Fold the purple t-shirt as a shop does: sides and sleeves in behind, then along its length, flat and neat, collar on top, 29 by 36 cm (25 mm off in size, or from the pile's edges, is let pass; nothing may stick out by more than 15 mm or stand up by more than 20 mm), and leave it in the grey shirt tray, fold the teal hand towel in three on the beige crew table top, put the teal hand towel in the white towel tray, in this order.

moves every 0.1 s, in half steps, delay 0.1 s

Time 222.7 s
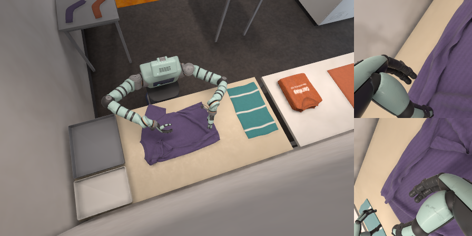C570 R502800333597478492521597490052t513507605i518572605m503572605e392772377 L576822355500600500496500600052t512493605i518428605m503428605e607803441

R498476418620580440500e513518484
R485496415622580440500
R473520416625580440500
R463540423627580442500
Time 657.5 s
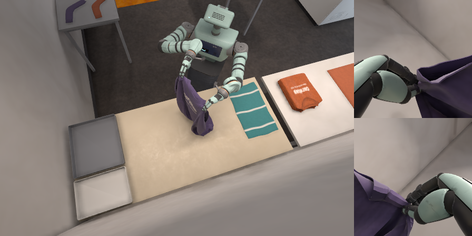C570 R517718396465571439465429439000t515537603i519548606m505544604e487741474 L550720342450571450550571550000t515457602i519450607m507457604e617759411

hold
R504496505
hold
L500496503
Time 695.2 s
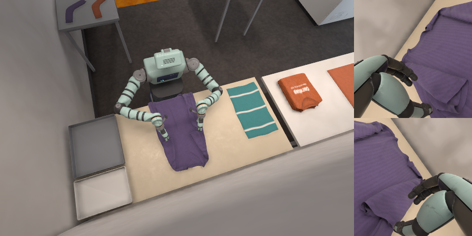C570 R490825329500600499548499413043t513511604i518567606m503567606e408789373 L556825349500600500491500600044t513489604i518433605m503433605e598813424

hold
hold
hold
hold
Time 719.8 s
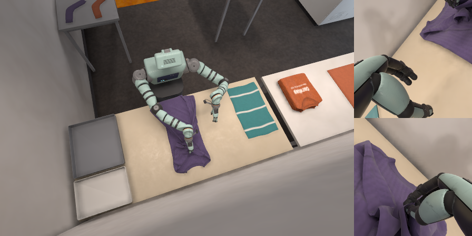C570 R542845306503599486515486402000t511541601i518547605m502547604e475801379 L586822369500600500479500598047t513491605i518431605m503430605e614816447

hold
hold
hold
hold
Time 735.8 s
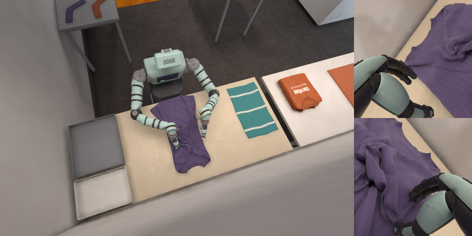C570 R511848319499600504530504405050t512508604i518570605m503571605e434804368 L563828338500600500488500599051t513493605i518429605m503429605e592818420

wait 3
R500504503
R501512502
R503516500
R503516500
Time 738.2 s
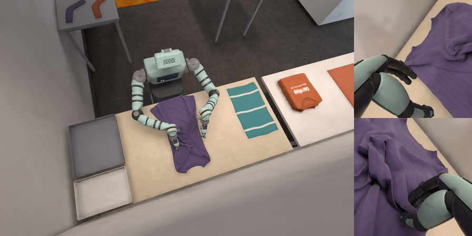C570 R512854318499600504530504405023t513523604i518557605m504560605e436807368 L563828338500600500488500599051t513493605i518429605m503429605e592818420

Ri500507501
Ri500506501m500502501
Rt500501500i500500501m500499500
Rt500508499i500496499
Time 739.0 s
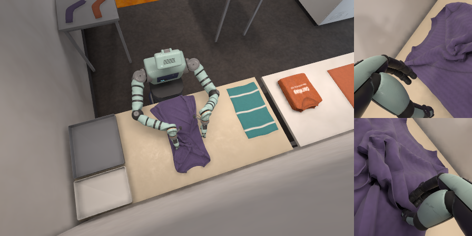C570 R512854318499600504530504405003t514537600i517551603m504555603e436807368 L563828338500600500488500599051t513493605i518429605m503429605e592818420

Rt502514494i500488496m500493498
Rt502514493i500487495m500494498
Rt502517491i499485494m500493498
Rt502519490i499483493m500492498
Rt502520489i498482492
Rt503522488i498481492m501491497
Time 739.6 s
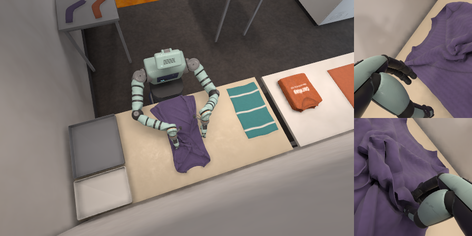C570 R512854318499600504530504405001t514538601i519550604m503551604e436807368 L563828338500600500488500599051t513493605i518429605m503429605e592818420

Ri499480491m501490496
Rt504522487i502479491
Rt503523487m500490496
hold
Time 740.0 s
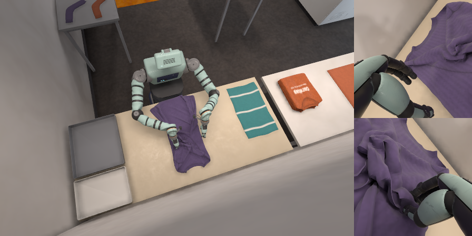C570 R512854318499600504530504405000t515537601i519550604m504551604e436807368 L563828338500600500488500599051t513493605i518429605m503429605e592818420

Rt503524486i498479490
Ri499478490m501490496
hold
Rt503525486m500489495
hold
Rt503526485i499478489
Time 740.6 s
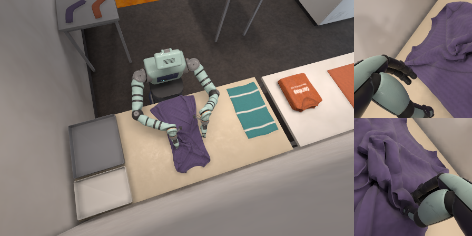C570 R512854318499600504530504405000t514537602i517550605m503550605e436807368 L563828338500600500488500599051t513493605i518429605m503429605e592818420

Rm501489495
Ri499477489
R499488498
R499476496497500500500
R499470496
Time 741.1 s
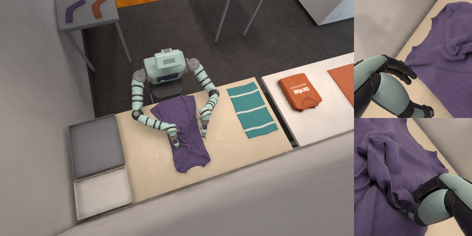C570 R512852317499600503530503405000t514537602i517550605m503550605e436806368 L563828338500600500488500599051t513493605i518429605m503429605e592818420

R500468497497502500500
R502468496497502500500
R500470494497500500500
R500470494496500498500
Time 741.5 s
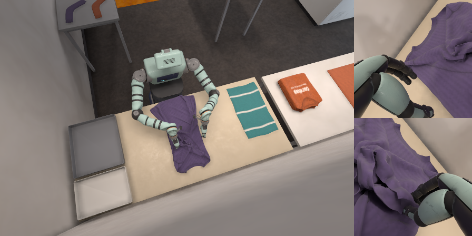C570 R513846316500600502530502405000t514537602i517550605m503550605e437803368 L563828338500600500488500599051t513493605i518429605m503429605e592818420

R499472496
R499482498
hold
hold
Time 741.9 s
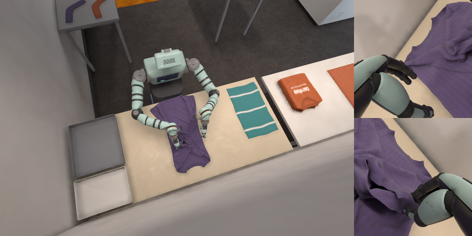C570 R513842315500600500530500405000t514537602i517550605m503550605e437802368 L563828338500600500488500599051t513493605i518429605m503429605e592818420

hold
hold
R498480494497496500500 L493500498500502500500
R495462485496492498500 L486504493500504500500
R494458484496492498500m501489495 L484506493500506500500
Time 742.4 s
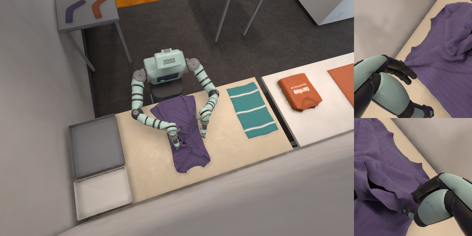C570 R513838313501600499533498405000t514537602i517550605m503550605e436800368 L562829337500600500489500599051t513493605i518429605m503429605e590818419

R493460485496492498500 L484506493500506500500
R491464484496492498500 L485506492500506500500
R491468484496490498500 L485506492
R489472484495490497500 L484506493498504501500
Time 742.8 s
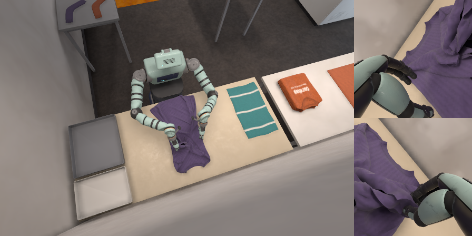C570 R511831309502600496539495408000t514537602i517550605m505550605e435798367 L559831335500600500493500600051t513493605i518429605m503429605e588819418

R487478482495492497500 L484504493498506501500t500499500i500501500
R489484484494492500500 L485504492500506500500
R487488485494490500500 L485506492499506498500
R484492485496490498500 L486506493499506498500m500501500
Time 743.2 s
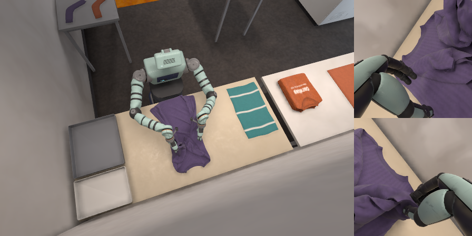C570 R509828304504600492545491411000t515537602i518550605m505549605e433797367 L556833332500600500498500600050t513492605i518429605m503429605e586819417

R484496485497488497500 L485506495500504500500i500501500m501500500
R481498484496486495500 L484506493500504500500m500501500
R477500483495486497500 L485506492500506500500
R477500483496486498500 L485504492500506500500
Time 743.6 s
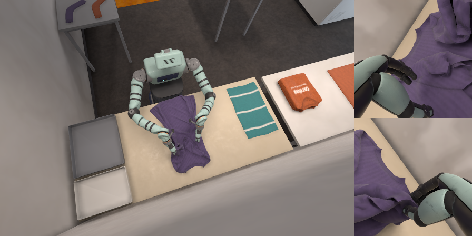C570 R505828300507599490554488417000t515537602i518550605m505549605e430799368 L552836330501600500502500600050t513492605i518430605m503429605e583819415

R477502483496488498500t503526484 L485504492498506501500
R477504483495488497500 L486506493498506501500
R476504484496486495500 L486506493500504500500i500501500
R472510482497486497500 L484506493500504500500t500499500i500500501
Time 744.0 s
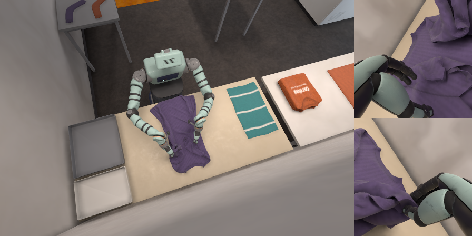C570 R499830295511599488563484424000t515537602i518550605m505549605e427801368 L549838327500600500506500600049t513492605i518430605m503429605e580820414

R473510484496488498500 L485504495500506500500i500500501
R485506492 L493500498i499500500
L498498501i500500499
R501496504
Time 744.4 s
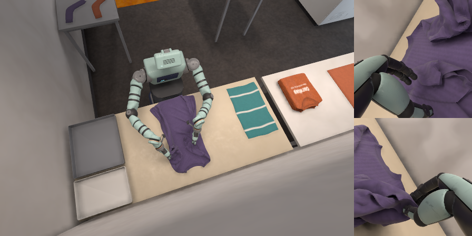C570 R496831292512598487566482427000t515537602i518550605m505549605e426803368 L547839326500600500509500600049t513491605i517430605m503429605e579819413

hold
hold
R500496503500498500500
hold
L503498503
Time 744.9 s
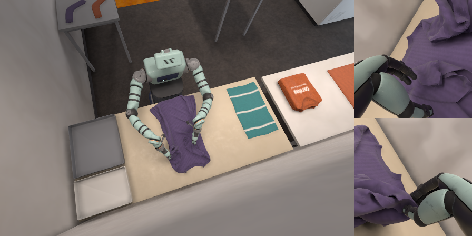C570 R496831292512598487566482427000t515537602i518550605m505549605e426803368 L547839326500600500509500600049t513491605i518430605m503429605e579820413

hold
L501496504
hold
hold
L490504488500494500500
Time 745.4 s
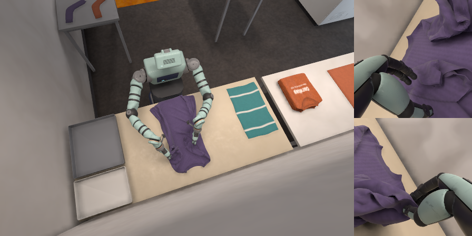C570 R496831292512598487566482427000t515537602i518550605m505549605e426803368 L547839327500600500509500600049t513491605i518430605m503429605e579820413

L478512474503486500500
L477516473503484500500
L479516476502486499500
L486514483502486499500
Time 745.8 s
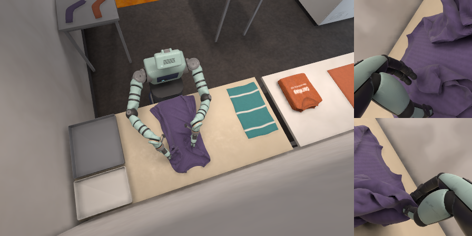C570 R496831292512598487566482427000t515537602i518550605m505549605e426803368 L544842321500600502499498600049t513491605i518430605m503429605e571817409

L492514491500486500500
L496516498500490500500
L498518501
L501520502
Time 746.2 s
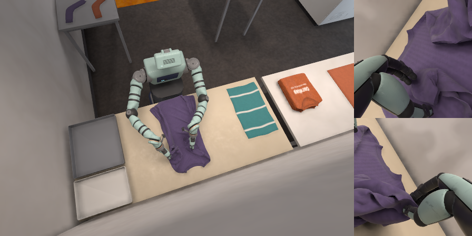C570 R496831292512598487566482427000t515537602i518550605m505549605e426803368 L542847318500600504491496600049t513491605i518430605m503429605e567818408

L500522503
L500520503
L501516504
L501510504
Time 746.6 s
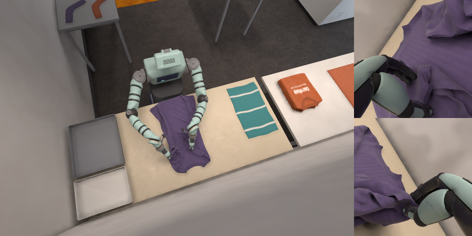C570 R496831292512598487566482427000t515537602i518550605m505549605e426803368 L542852318500600503491497600049t513491605i518430605m503429605e567820409

L500506503
hold
hold
L501498504t500498500i500503501m501503501
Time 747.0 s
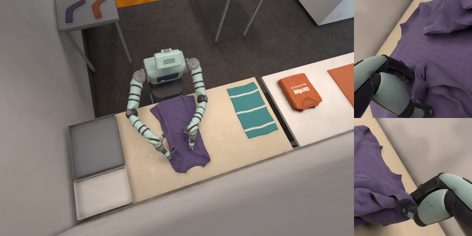C570 R496831292512598487566482427000t515537602i518550605m505549605e426803368 L542853318500600503491497600049t513491605i518430605m503430605e567820409

Lt500493499i500505500m501502500
Lt501478497i500514499m500507499
Lt503467491i499522495m500512497
Lt502474492m500512498
Lt501489497i500510498m500509499
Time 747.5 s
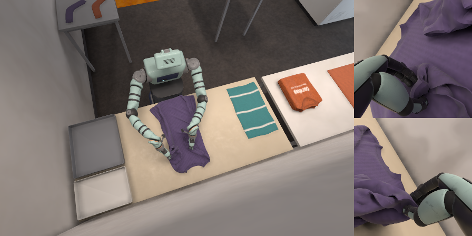C570 R496831292512598487566482427000t515537602i518550605m505549605e426803368 L542854318500600503491497600005t515463599i517449602m504441603e567820409

Lt499501501i500503500
Lt499506503i500500501m500500501
L500498503t499513504i500493502m500496502
Lt499517504i500489502m500493502
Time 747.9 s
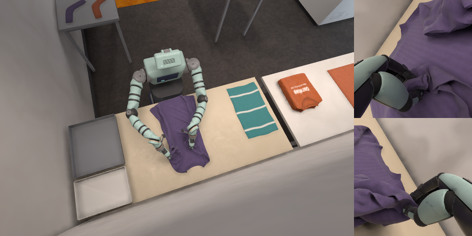C570 R496831292512598487566482427000t515537602i518550605m505549605e426803368 L542854318500600503491497600007t514467601i517449603m503445604e567820409

Lt499515503i501489502
Li501492501m500495501
Li501494501
Lt500501500
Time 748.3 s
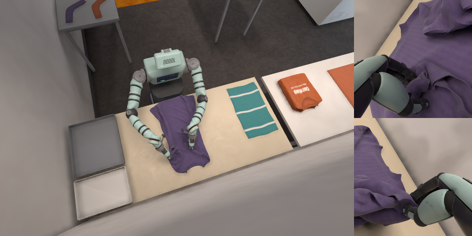C570 R496831292512598487566482427000t515537602i518550605m505549605e426803368 L542854318500600503491497600031t513482605i518439605m503438605e567820409

Lt500498500i500501500m500502500
Lt501491498i499504499
Lt501482496i499510498m500505499
L501498504t502475492i499515496m500507497
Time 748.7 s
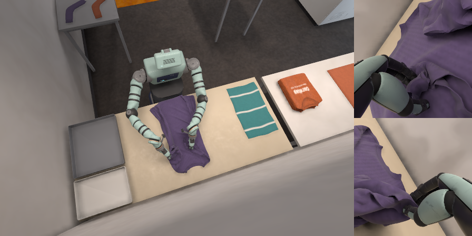C570 R496831292512598487566482427000t515537602i518550605m505549605e426803368 L542854318500600503491497600025t513478604i518440605m504439605e567820409

Lt502477491i500516495m500508497
Lt502481491i500514495m500509497
Li500512496m500507499
Lt502484492i499514495m500506499
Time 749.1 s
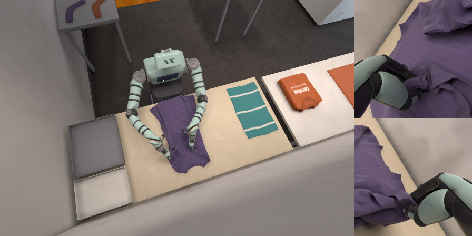C570 R496831292512598487566482427000t515537602i518550605m505549605e426803368 L542854318500600503491497600000t514461599i518450603m503448602e567820409

Lt502483491i499515494m500506498
Lt502481490i499517493m500507498
Lt503480489i500518492m501508497
Li500519492m501508498
Lt503479488
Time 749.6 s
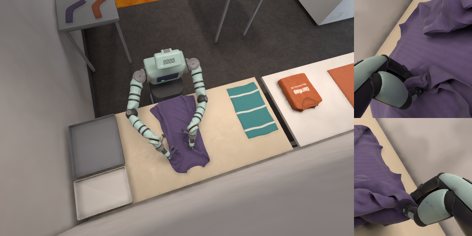C570 R496831292512598487566482427000t515537602i518550605m505549605e426803368 L542854318500600503491497600000t515460600i518449604m504450603e567820409

Li499520491m500508497
Li502521491
Lm500508497
Lt502478487
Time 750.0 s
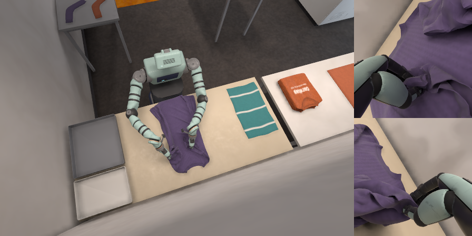C570 R496831292512598487566482427000t515537602i518550605m505549605e426803368 L542854318500600503491497600000t516460600i519450604m503453603e567820409

Lt501478487i498521490
Lt501477487m501506497
Li498522490m501506497
Lt502477486
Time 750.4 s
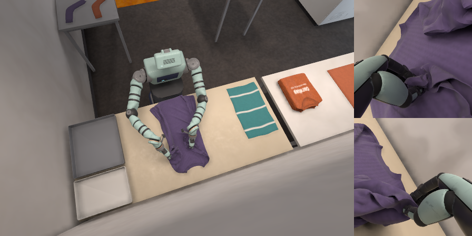C570 R496831292512598487566482427000t515537602i518550605m505549605e426803368 L542854318500600503491497600000t515460601i517449605m503454603e567820409

Li500523489
Li500524489m500507497
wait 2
L497486500498500501500t502476486
L495474497496500501500t502476485
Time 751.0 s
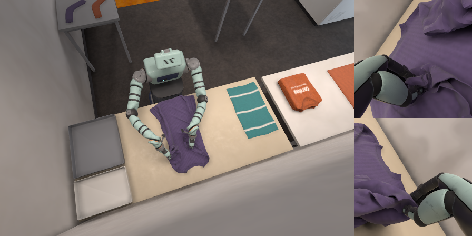C570 R496831292512598487566482427000t515537602i518550605m505549605e426803368 L542853318500600503491497600000t515460601i518449605m503455603e567820408

L495470497494500500500
L496470495494500500500t502476485i498525488m501507497
L496470495494500500500
L495470497493500498500
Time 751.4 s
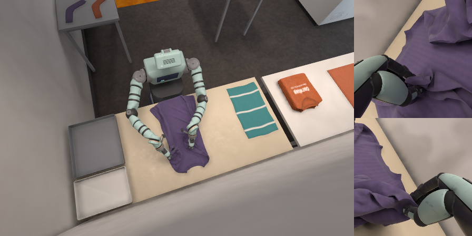C570 R496831292512598487566482427000t515537602i518550605m505549605e426803368 L541848316500600499491501600000t516460601i518449606m503456603e566818408

L495470497493500498500t502475484m501507496
L495472497494500500500
L496482498
L498492501498500501500
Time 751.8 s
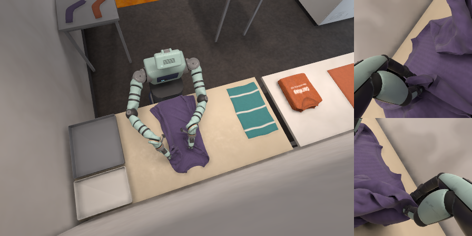C570 R496831292512598487566482427000t515537602i518550605m505549605e426803368 L539842314501600495491505599000t516459601i519449606m504456603e566816407

hold
hold
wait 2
L497492497497502500500
L495490488494502500500
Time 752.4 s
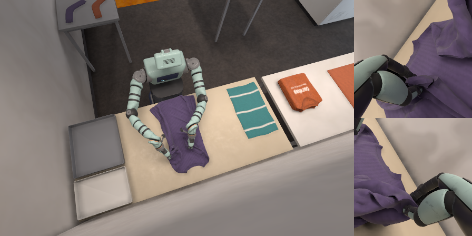C570 R496831292512598487566482427000t515537602i518550605m505549605e426803368 L539842314501600495491505599000t516459601i519449606m504456603e565815407

L493490485494502500500
L491492487494502500500
L490494488494502500500
L491494489494502500500
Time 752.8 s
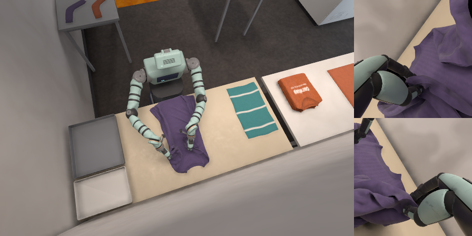C570 R496831292512598487566482427000t515537602i518550605m505549605e426803368 L537841309501600490493510599000t516459601i519449606m504456603e562813405

L491494492492502499500
L489496493493502501500
L489498493494502500500
L488500495494502500500
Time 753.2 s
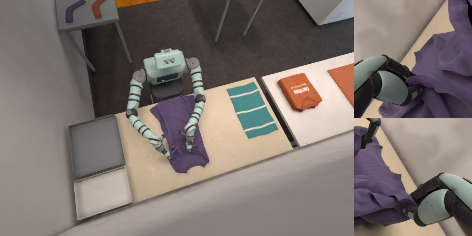C570 R496831292512598487566482427000t515537602i518550605m505549605e426803368 L535841307501599486494514599000t516459601i519449606m504456603e560812405

L486504496496504501500
L489508496494502500500
L490510498494502500500
L487512498496502501500
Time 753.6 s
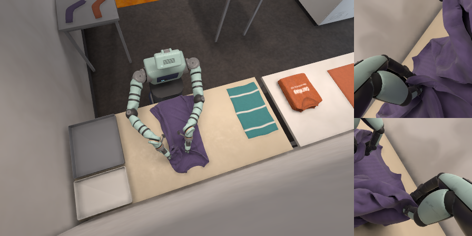C570 R496831292512598487566482427000t515537602i518550605m505549605e426803368 L532843305501598482496518598000t516459601i519449606m504456603e558813405

L486514499496502501500
L487514500494502500500
L494506502
hold
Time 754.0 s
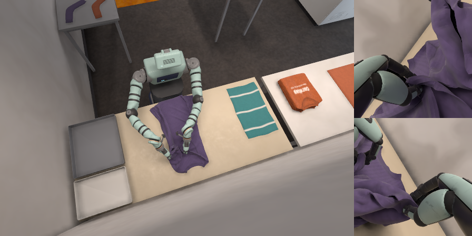C570 R496831292512598487566482427000t515537602i518550605m505549605e426803368 L529846303501598479498521598000t516459601i519449606m504456603e556815405

L501496504
hold
hold
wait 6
L508502509
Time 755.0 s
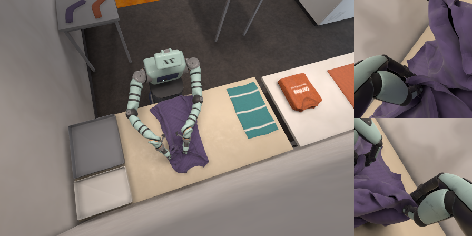C570 R496831292512598487566482427000t515537602i518550605m505549605e426803368 L529846303501598479498521598000t516459601i519449606m504456603e556814405

L517508514
L519510516
L516510513
L512506508
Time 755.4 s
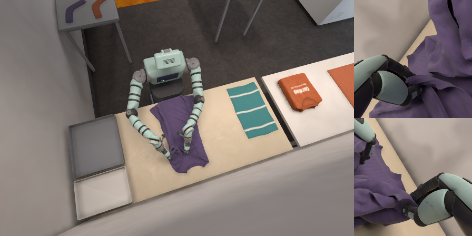C570 R496831292512598487566482427000t515537602i518550605m505549605e426803368 L532849305501598479498521598000t516459601i519449606m504456603e560818406

L509504508t501476485
Lt500483491i498520491m500504498
L501498504497500500500t498499499i498510496m500498500
L500498503496500501500t498512503i501501499m500493502
